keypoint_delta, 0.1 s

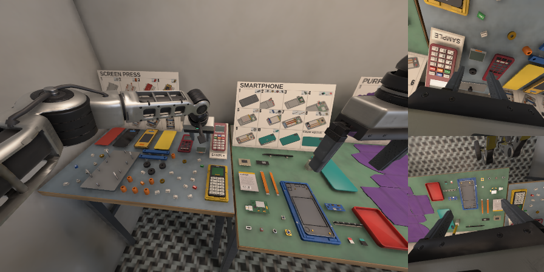R 269 193 171, 0 100 0, -100 0 -3, 110. L -16 359 461, 2 93 37, -100 -1 8, 52. Base. Camera 442, 0 60 80, 100 0 0

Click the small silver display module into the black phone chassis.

R500500500 L502522504500500502500500502 B500500500
